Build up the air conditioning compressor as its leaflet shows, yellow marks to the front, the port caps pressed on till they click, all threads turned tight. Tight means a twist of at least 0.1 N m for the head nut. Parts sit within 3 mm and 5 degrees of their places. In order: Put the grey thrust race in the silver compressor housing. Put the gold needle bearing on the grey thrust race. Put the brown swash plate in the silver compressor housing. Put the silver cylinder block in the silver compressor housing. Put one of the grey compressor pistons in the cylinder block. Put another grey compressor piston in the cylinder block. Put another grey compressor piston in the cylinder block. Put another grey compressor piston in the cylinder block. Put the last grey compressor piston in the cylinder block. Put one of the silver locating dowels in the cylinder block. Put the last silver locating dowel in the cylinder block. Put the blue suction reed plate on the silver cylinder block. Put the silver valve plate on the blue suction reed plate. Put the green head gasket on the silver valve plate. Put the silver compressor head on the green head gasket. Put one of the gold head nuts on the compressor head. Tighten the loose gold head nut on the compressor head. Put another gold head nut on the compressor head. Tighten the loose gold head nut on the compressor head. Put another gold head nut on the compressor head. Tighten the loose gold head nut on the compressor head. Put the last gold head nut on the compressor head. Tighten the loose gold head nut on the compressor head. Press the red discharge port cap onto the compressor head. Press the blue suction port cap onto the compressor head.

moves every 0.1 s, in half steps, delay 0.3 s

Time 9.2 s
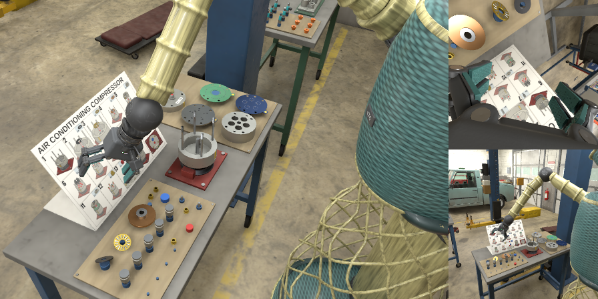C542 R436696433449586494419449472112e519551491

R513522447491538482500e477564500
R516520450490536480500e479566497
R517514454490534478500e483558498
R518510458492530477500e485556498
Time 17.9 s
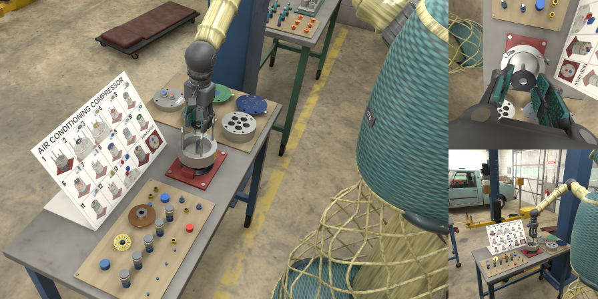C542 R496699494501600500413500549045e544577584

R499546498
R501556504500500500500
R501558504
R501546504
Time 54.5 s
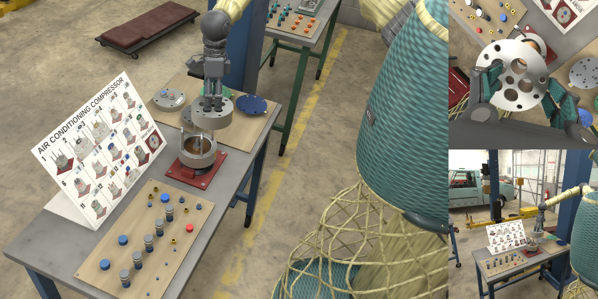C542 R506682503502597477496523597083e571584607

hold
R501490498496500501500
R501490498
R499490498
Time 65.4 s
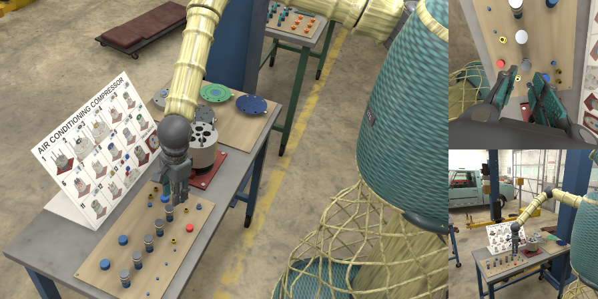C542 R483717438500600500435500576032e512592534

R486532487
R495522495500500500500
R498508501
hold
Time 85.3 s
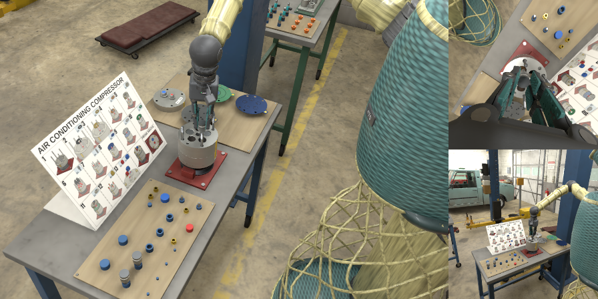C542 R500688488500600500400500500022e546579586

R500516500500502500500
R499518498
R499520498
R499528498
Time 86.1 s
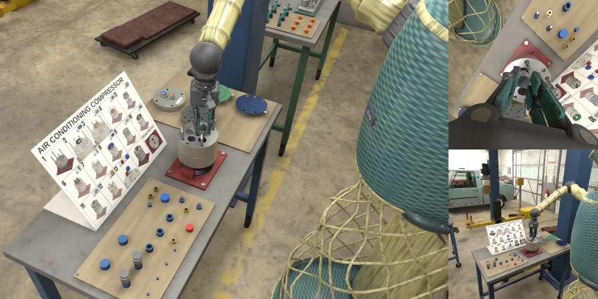C542 R500694488501600500400501501022e544582585

R502520499
R502508499
hold
hold
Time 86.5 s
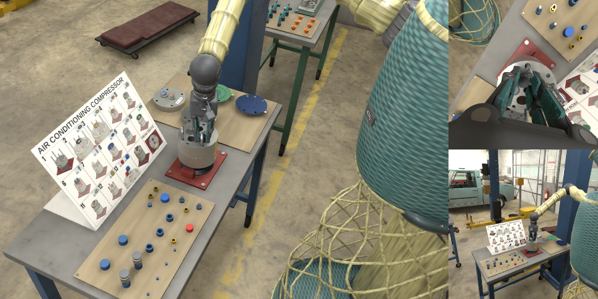C542 R500703488500600500400500500022e541587584

R500500500500500500510
R500500500500500500507
hold
hold
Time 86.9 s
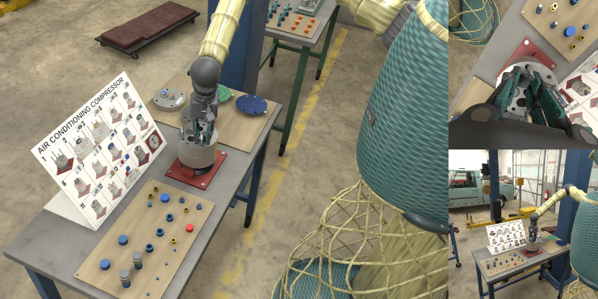C542 R500704488500600500400500501023e541588584

hold
hold
R501484498
R501466496
R500444485
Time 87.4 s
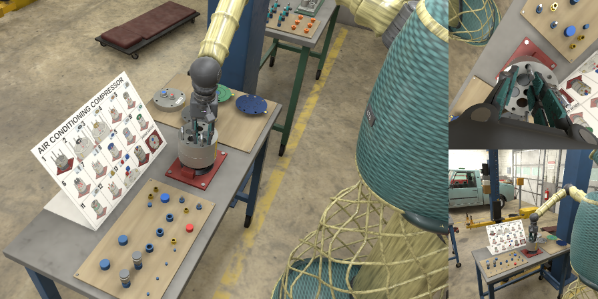C542 R500704488500600500400500501029e541588584

R500432469
R496442439500498500500e475474463
R493464413500496500500
R488490394
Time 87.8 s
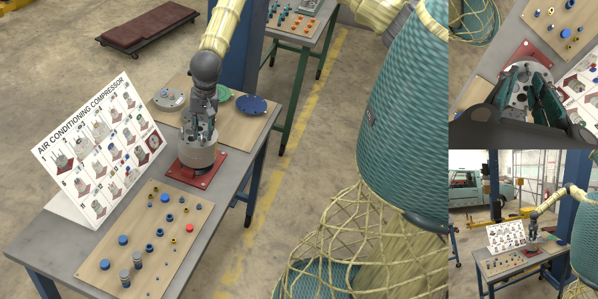C542 R500697487500600500400500501029e542584584

R483512382500496500500
R480528381500496500500
R479536383500496500500e432528394
R473542387498496501500
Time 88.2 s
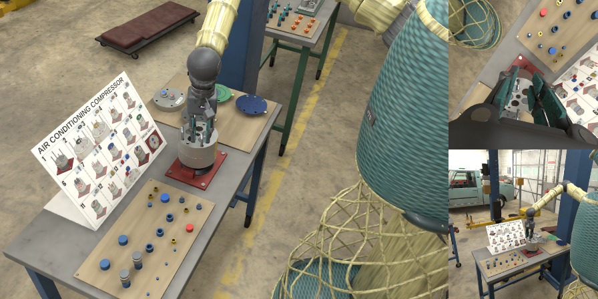C542 R498689470500600500400500499029e533579572

R468546391498496501500
R463548394498496501500
R459550395499496502500
R452550399499496502500
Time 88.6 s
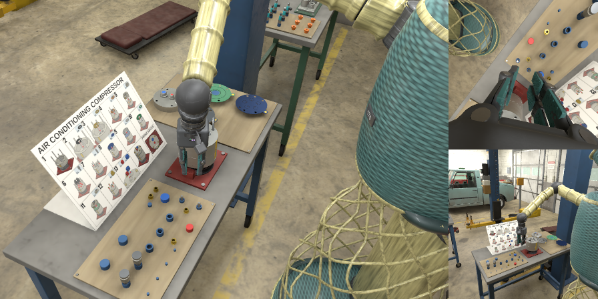C542 R493696444500600500400500496029e518584548

R443550406499496502500
R433546414499496502500
R425542423499496502500
R426532441499496502500
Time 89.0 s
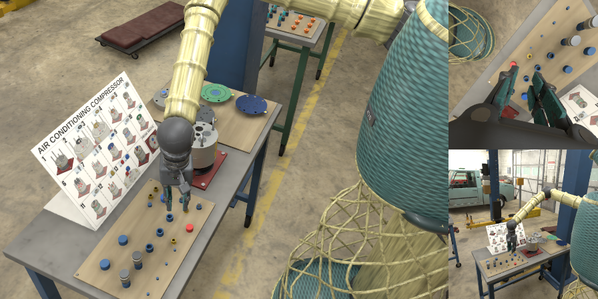C542 R484707421501600500400501492029e509593524

R433522460499496502500
R451512478
R468506490
R483502498
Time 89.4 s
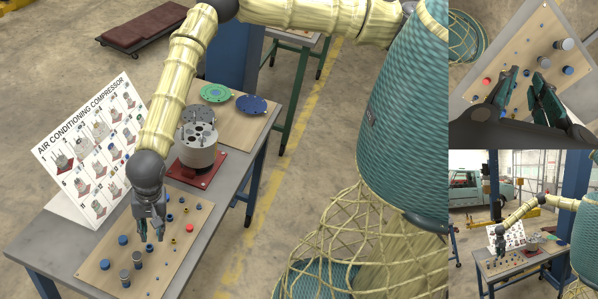C542 R467716403501600500401501489029e505606502

hold
hold
hold
hold
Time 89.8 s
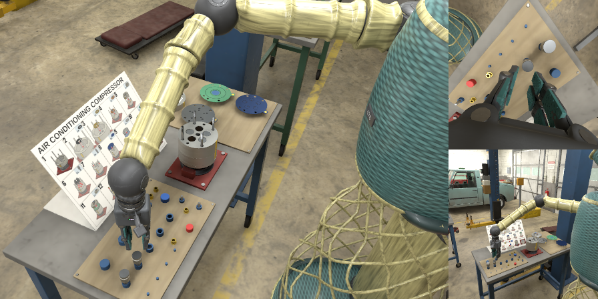C542 R461718400501600500401501488029e505608500

R502506491500500500503
R503516481
R503526472
R502530470
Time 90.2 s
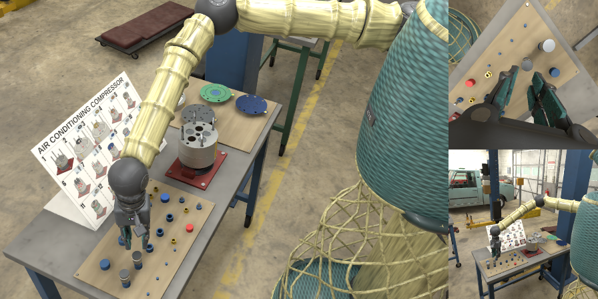C542 R461718401500600500401500488029e505608500

R503528481
R500520494
R500510500
hold
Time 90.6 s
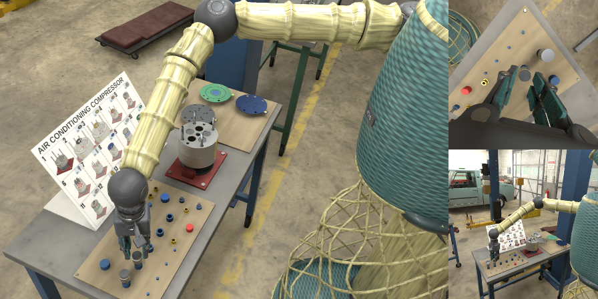C542 R462724395500600500401500488032e505613493

hold
hold
R500500500500500500468
hold
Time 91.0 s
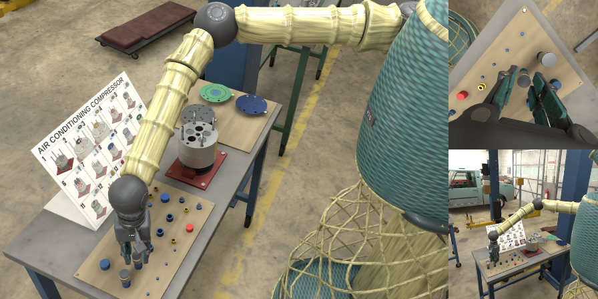C542 R462726395500600500401500488032e505614493

hold
hold
hold
hold
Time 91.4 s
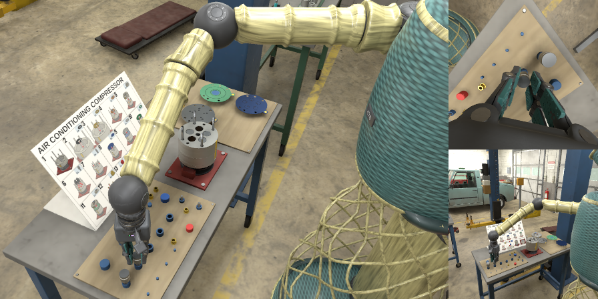C542 R462726395500600500401500488022e505614493

R502484499
R502466501
R507444519500498500500
R513432542500496500500
R522428573500492500500
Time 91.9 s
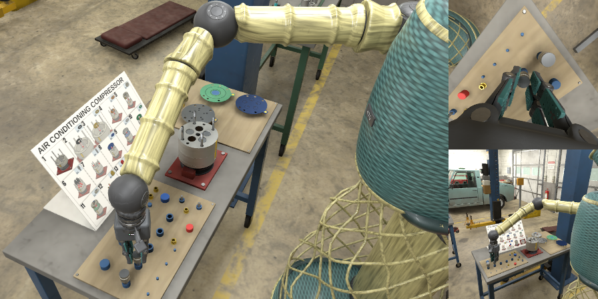C542 R462723395500600500401500488022e505614493

R531432597501486498500
R536440610501482498500
R537450612501480498500
R538456616501478498500
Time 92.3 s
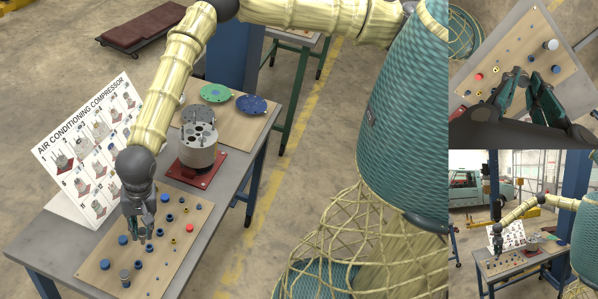C542 R465709406499600500401499484022e505602505

R538460618501478498500e538470618
R539466620501478498500
R539470620501478498500
R539472620502478499500
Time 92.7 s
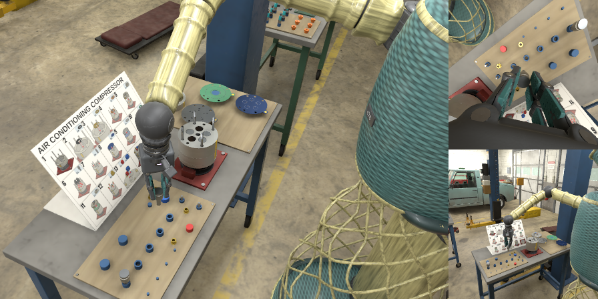C542 R474698431499600500405499468022e511591530

R539476622502478499500
R542480623501478498500
R540484624501478498500e578494611
R540488624502478499500e580506603
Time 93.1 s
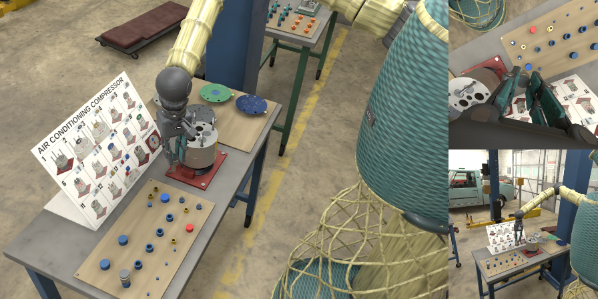C542 R482691457499600500412499453022e522585556

R538492618502480499500
R535498605502482499500
R529502583502484499500
R520502557501488498500
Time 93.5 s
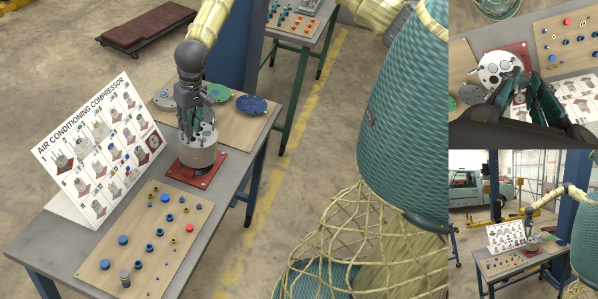C542 R491688484499600499421499439022e539584580

R511502534501494498500
R504502515
hold
hold
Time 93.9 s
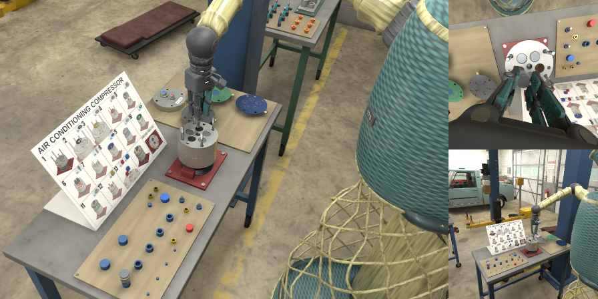C542 R496688500500600499428499431022e553585595

R502510499
R502520499
R502526499
R499530498
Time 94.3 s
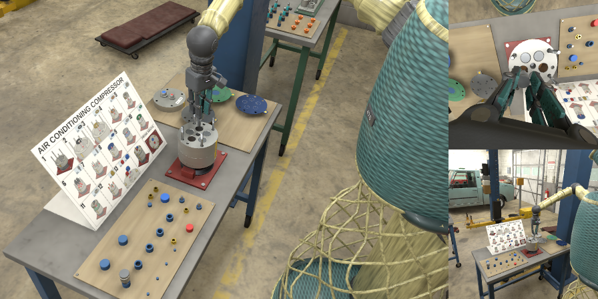C542 R497689501500600500428500431022e555585596

R499542498
R501552498e486530493
R502544499
R500528500501500502500
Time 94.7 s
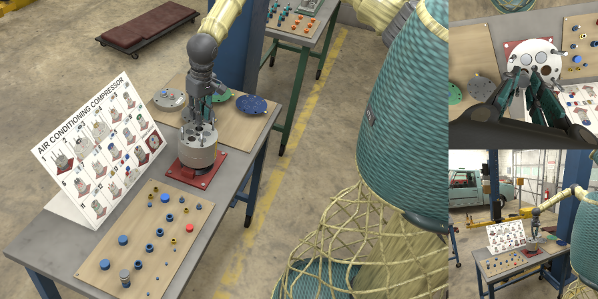C542 R497697501500600500428500431022e552589595

R502512499
R502502499
hold
hold
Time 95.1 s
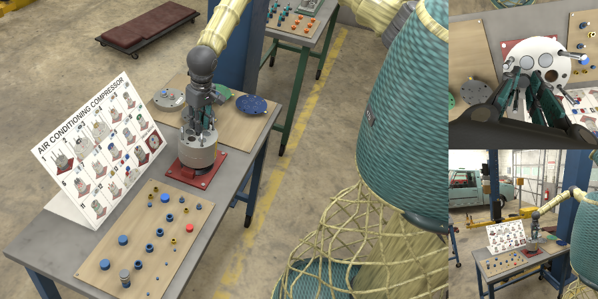C542 R497704501500600500428500431022e551592594

R502500499500500500510
R502500499500500500507
hold
hold
R499498498
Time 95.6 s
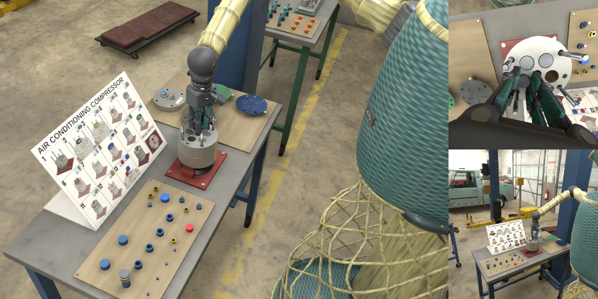C542 R497704501499600500428500431027e551593594

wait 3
R500484500
R499464496
R493440483
R488428464
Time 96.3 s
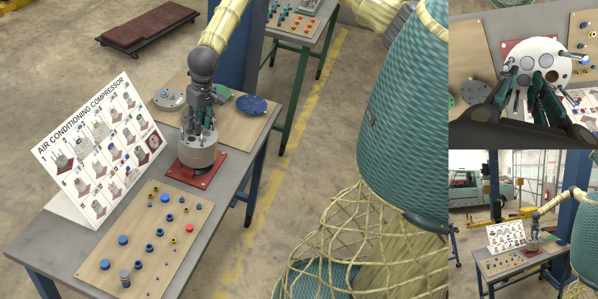C542 R497704501500600500428500431029e551592594

R476438434
R464460406e433482429
R457488387501498498500
R453510380
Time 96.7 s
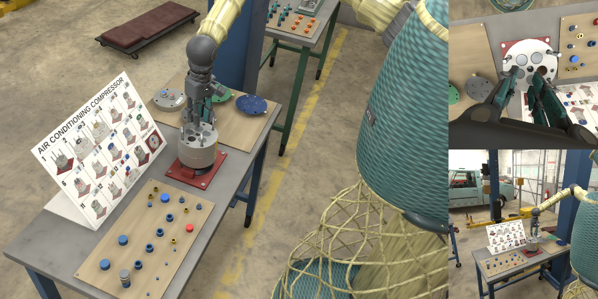C542 R496692498499600500428499431029e551586593

R453524380498498501500
R456530383
R458534383499498502500
R456538383e438532395
